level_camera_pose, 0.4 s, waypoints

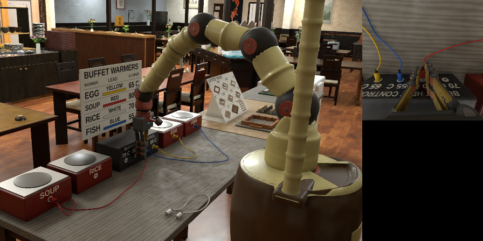R -146 619 1549, -1 100 1, -47 0 -88, 12. Base. Camera 674, 1 28 96, 100 -4 0
R463655637499600501453500412012 B500500500

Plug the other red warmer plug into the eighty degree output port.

R462655638499600501453500412000 B500501500
